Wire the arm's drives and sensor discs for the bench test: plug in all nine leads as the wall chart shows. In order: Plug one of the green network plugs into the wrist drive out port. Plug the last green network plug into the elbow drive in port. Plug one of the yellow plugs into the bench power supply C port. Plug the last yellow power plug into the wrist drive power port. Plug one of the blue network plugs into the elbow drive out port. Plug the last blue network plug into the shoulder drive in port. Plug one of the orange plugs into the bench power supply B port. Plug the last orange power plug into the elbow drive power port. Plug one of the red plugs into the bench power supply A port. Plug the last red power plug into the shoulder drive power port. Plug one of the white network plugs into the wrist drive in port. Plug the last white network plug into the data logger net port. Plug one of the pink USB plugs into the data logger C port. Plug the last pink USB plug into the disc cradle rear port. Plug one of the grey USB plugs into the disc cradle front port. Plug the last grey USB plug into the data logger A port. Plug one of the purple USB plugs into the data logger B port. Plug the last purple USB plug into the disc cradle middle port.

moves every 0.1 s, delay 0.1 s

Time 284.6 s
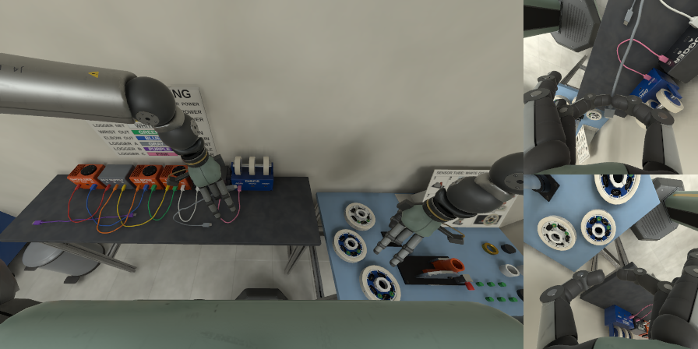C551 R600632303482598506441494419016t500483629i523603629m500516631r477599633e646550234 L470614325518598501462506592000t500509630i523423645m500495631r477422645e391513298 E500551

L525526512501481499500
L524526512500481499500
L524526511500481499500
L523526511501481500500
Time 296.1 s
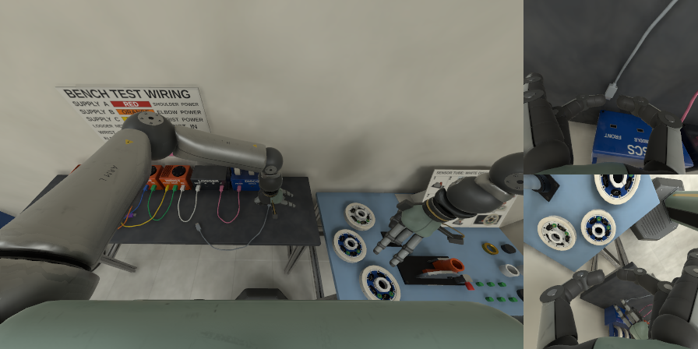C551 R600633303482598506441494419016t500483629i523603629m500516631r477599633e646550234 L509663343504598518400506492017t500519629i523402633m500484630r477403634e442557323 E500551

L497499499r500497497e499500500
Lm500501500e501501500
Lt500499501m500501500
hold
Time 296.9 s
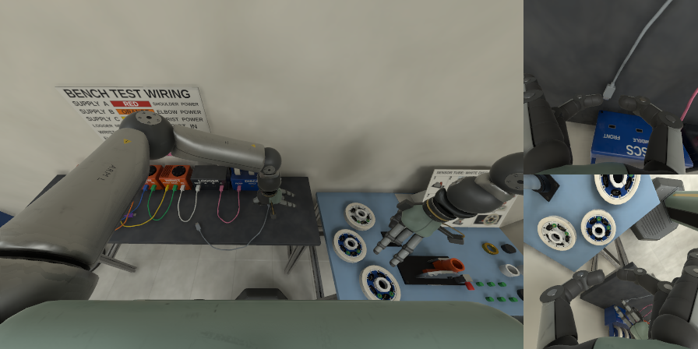C551 R600632303482598506441494419016t500483629i523603629m500516631r477599633e646550234 L509663343505598518400506494020t500520629i523399630m500482631r477398629e441556323 E500551

L498510500500511500500t500498499m500503499r500500501
L498512500500513499500t500501500m500499501r500500499
L499513500500515499500t500500499m500501500
L499513500500512500500t500496498i500500499m500507497r500503503
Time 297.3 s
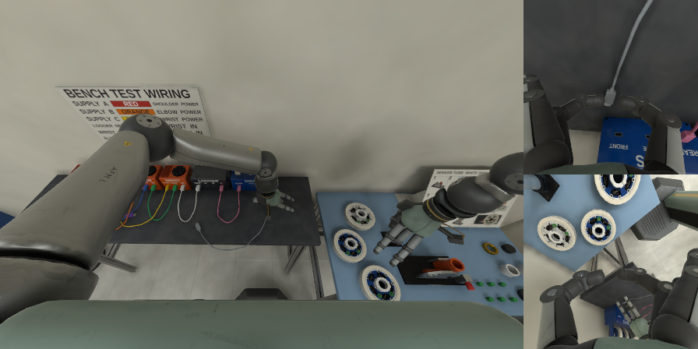C551 R600632303482598506441494419016t500483629i523603629m500516631r477599633e646550234 L508668343508598517401506511016t500519629i523400631m500484630r477399630e440558323 E500551

L499512500500508500500t500499500i500497497m500500501r500499499
L500510499500504500500
L499509499i500497498m500496502
L499506499i500497498e505501500
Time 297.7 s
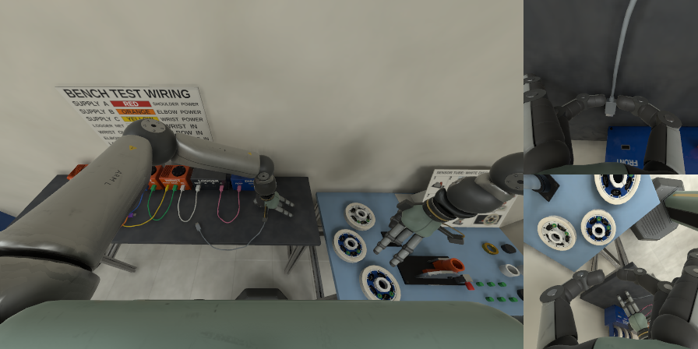C551 R600632303482598506441494419016t500483629i523603629m500516631r477599633e646550234 L509673343510598516403506522014t500517628i523400632m500485631r477400632e440561322 E500551

Li500497497r500498498e503499500
Li500498498
Lt500501502i500498498r500498498
Li500498498m500501500r500495496
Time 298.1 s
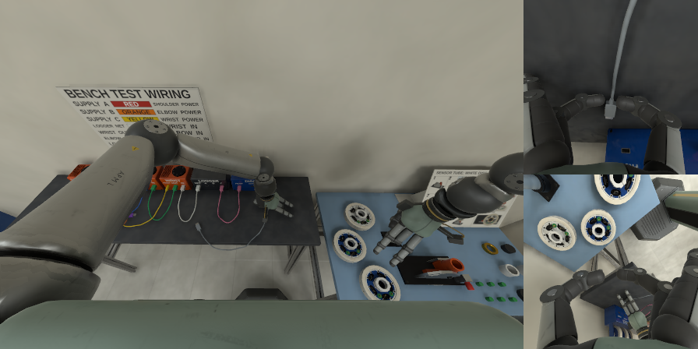C551 R600633303482598506441494419016t500483629i523603629m500516631r477599633e646550234 L509674344510598516403506522015t500517628i523399631m500484630r477403634e441561323 E500551

L499501500t500497501m500504500
L500500502t500496501m500505500
Lm500505500
Lt500497501m500505500
Lt500497501m500505500
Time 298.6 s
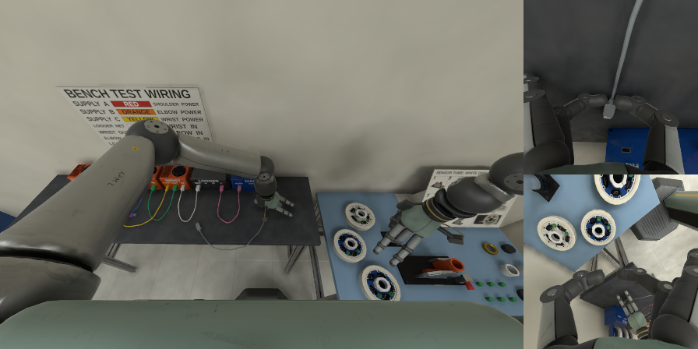C551 R600633303482598506441494419016t500483629i523603629m500516631r477599633e646550234 L509674344509598516403506522007t500513628i523400632m500489630r477399630e442561323 E500551

L499500499m500505500
Lt500497501m500505500
Lt500501500m500501499
Lt500498499i500499499m500506497r500501500
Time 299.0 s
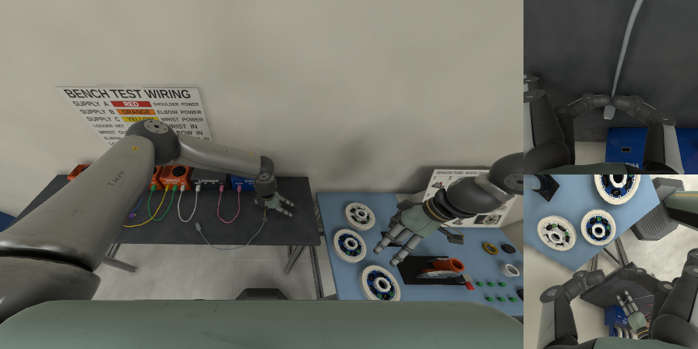C551 R600633303482598506441494419016t500483629i523603629m500516631r477599633e646550234 L509674345510598516403506522000t500511628i523400632m500493631r477398630e442561323 E500551

Li500501500r500502502
Lt500497499i500501501r500502502
Li500501501m500506497r500501501
Lt500496498i500501501m500507496r500502501
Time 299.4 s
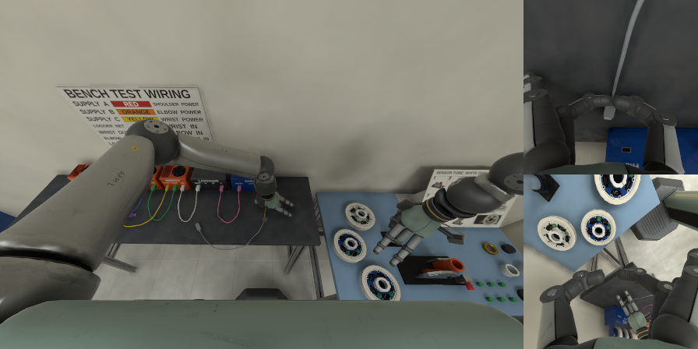C551 R600633303482598506441494419016t500483629i523603629m500516631r477599633e646550234 L509674344510598516403506522000t500511628i523402633m500494631r477401633e441561322 E500551

L499495499i500502502r500502502
L499488499t500495498i500503502m500508495r500502502
L498476499i500503503m500509494r500505504
L497464497500498500500i500505503m500508495
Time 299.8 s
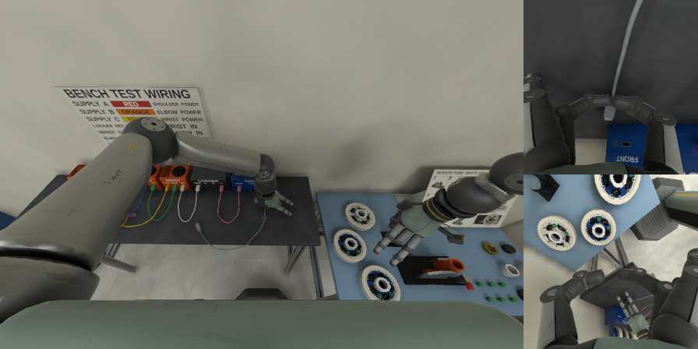C551 R600633303482598505441494419016t500483629i523603629m500516631r477599633e646550234 L509671344510598516403506522000t500511628i523404635m500494631r477403634e441560322 E500551

L495462494500494500500t500496498i500507505m500507496r500505504
L493470492500490500500i500505503m500508495r500503502e494481501
L491491500500488500500t500494497m500510494
L491514511500489500500t500496498i500498499m500507496r500502501
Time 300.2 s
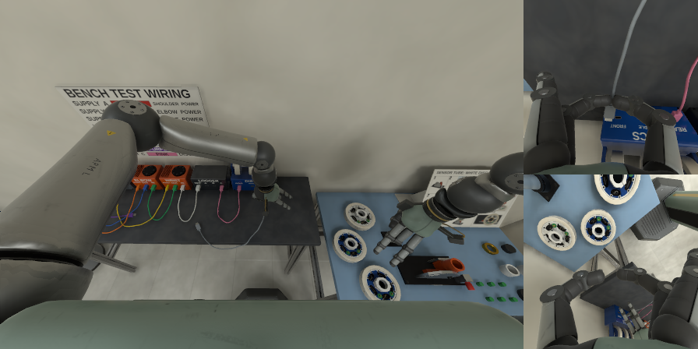C551 R600632303482598506441494419016t500483629i523603629m500516631r477599633e646550234 L507657343508598517401506511000t500511628i523414642m500494631r477410639e437550323 E500551

L493522513499493500500r500502501
L496516510500497500500m500508496r500503502
L499508506r500504502
L499503502
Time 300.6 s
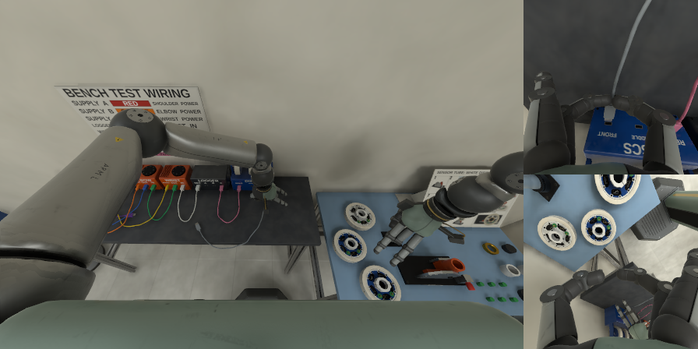C551 R600632303482598505441494419016t500483629i523603629m500516631r477599633e646550234 L505665348506598517400506502000t500511629i523412641m500494631r477412641e437555323 E500551

L499501500500500500500
Lr500503502
Lr500504502
hold
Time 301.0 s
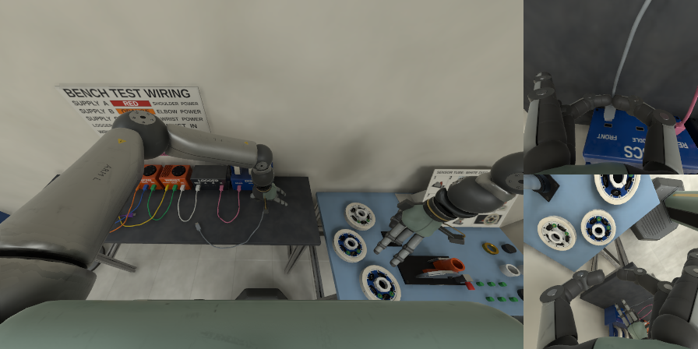C551 R600632303482598506441494419016t500483629i523603629m500516631r477599633e646550234 L505665348506598517400506502000t500511629i523412641m500494631r477416643e438556323 E500551

Lr500501500
Lr500501500
Lr500502501
L499499501498499500500
L499499505496499500500
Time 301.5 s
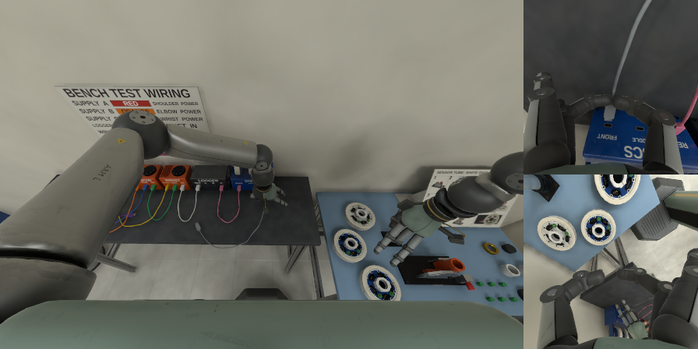C551 R600632303482598506441494419016t500483629i523603629m500516631r477599633e646550234 L505665348506598517400506502000t500511629i523412641m500494631r477420644e438556323 E500551

L499499509493498500500
L499499512490498501500
L500499513492499501500
L500499511497499500500
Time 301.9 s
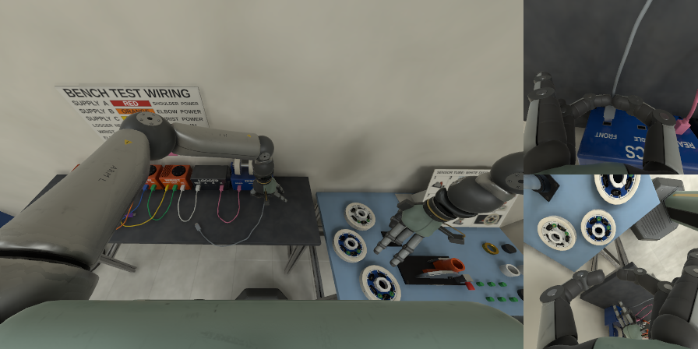C551 R600632303482598506441494419016t500483629i523603629m500516631r477599633e646550234 L505665353505600505400505499000t500511629i523412641m500494631r477421645e441557323 E500551

L499498509
L499498507
L499498506t500495497m500509494
Lt500494496m500510493
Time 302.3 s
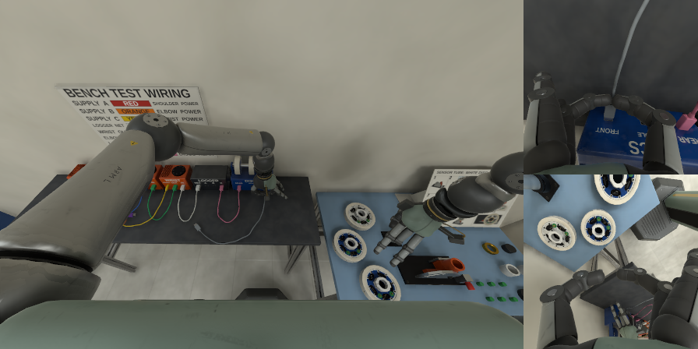C551 R600632303482598506441494419016t500483629i523603629m500516631r477599633e646550234 L505665356505600503400505498000t500511629i523412641m500494631r477421645e444557323 E500551

Lt500493496m500512492
Lt500492495m500513491
Lt500491495m500515490
Lt500490494m500516489
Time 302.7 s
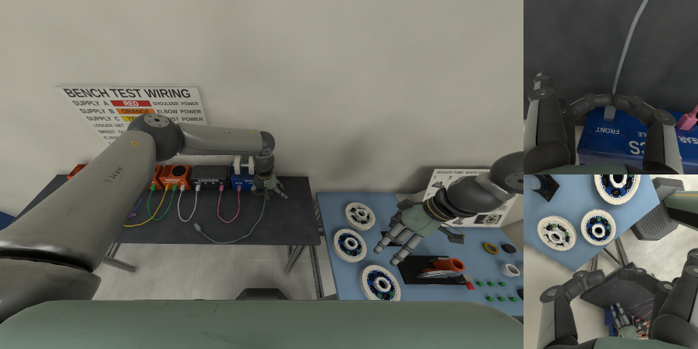C551 R600632303482598506441494419016t500483629i523603629m500516631r477599633e646550235 L505665356505600504400505498000t500511629i523412641m500494631r477421645e444558323 E500551

L498498505502500500500
L497499508504500500500
L498498510501499500500
L499495510496497500500
L499495509496499500500
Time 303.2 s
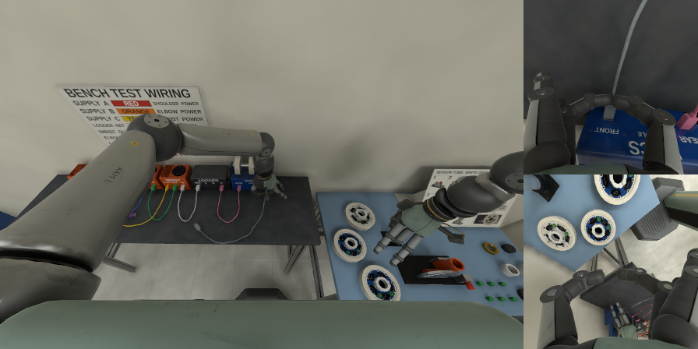C551 R600632303482598506441494419016t500483629i523603629m500516631r477599633e646550235 L505666358505600505400505498000t500511629i523412641m500494631r477421645e445558323 E500551

L496498508500504500500
L496499508503504499500
L497499508504499500500
L498499508503497500500
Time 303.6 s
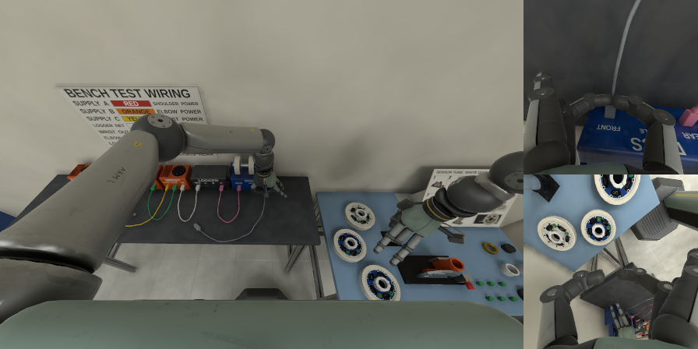C551 R600632303482598506441494419016t500483629i523603629m500516631r477599633e645550235 L505665358505600501400505501000t500510629i523412641m500494631r477421645e445558323 E500551

hold
hold
hold
L497498505
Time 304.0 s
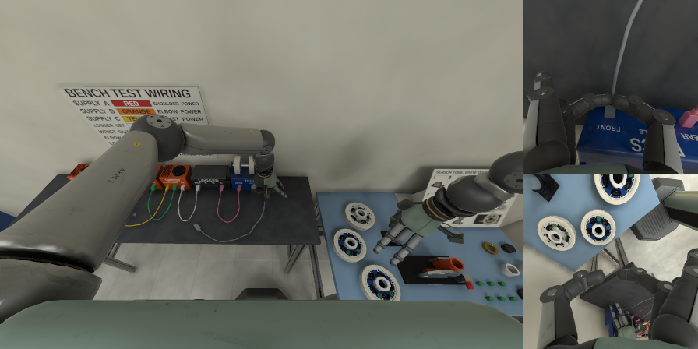C551 R600632303482598506441494419016t500483629i523603629m500516631r477599633e646550235 L505665358505600503400505499000t500510629i523412641m500494631r477421645e445558324 E500551

L498498502
L498499499e500496500
L498499496
L498499496
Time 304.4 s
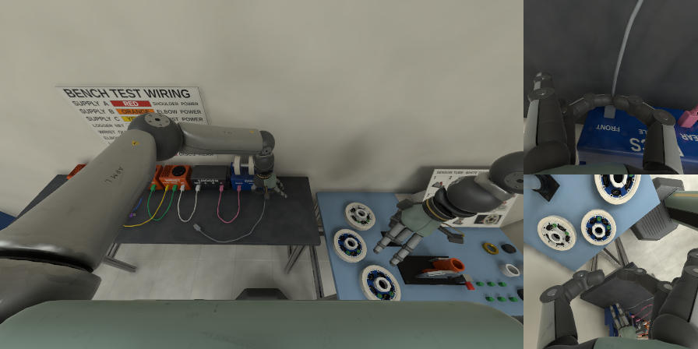C551 R600632303482598505441494419016t500483629i523603629m500516631r477599633e646551234 L505665357505600504400505498000t500510629i523412641m500494631r477421645e445557323 E500551

Lt500492495m500514491r500501500
Lt500491494m500515489
Lt500490494m500516489
R500499499t500498500m500502500
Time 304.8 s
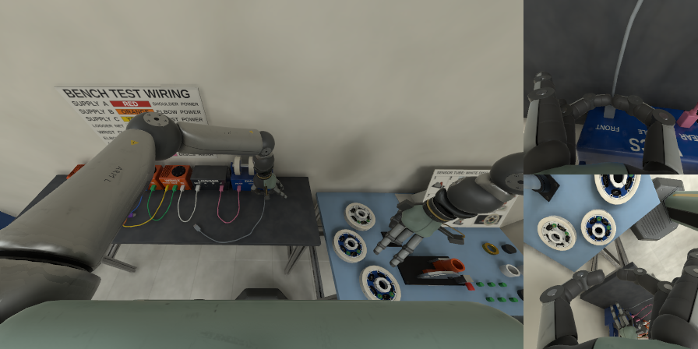C551 R600632303482598505441494419016t500483629i523603629m500516631r477599633e646550234 L505665357505600504400505498000t500510629i523412641m500494631r477422645e444557323 E500551

R506499502500501500500 Lt500494496i500496497m500510492r500493497
R515499505 L499499497t500501499m500499497r500486492
R528499510500503500500 L499495497503500500500t500507500i500490492m500491499r500478486
R539499515500504499500 L498488495506500500500t500508500i500489492m500490499r500482488
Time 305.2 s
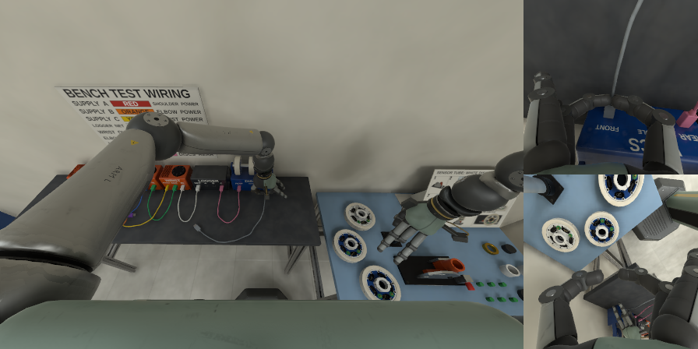C551 R605632305482598506440494420019t500481628i523603629m500517631r477599633e646550233 L505665356505600504400505498000t500511628i523411640m500493630r477414641e444557322 E500551

R544499518500504499500 L493479490509502499500m500491501r500488491
R542499517500504499500 L486474482510506499500t500503500m500496500r500495495
R532498513500503499500 L475473473507510499500m500499500
R520498508500502499500 L467476466502514499500i500496497
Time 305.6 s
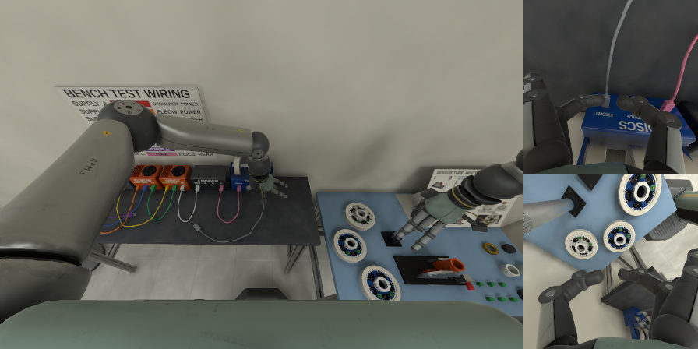C551 R623632313482598506436493424019t500481629i523603629m500518631r477599633e645550235 L500656351507598517400506505015t500517628i523402634m500484630r477399630e435551323 E500551

R509498503 L460480466500515500500i500496496e454479490
L454484470499514501500r500499500e453480486
L451488474499513501500i500497497r500500501e450486482
L449490477499513500500r500500501e448490477
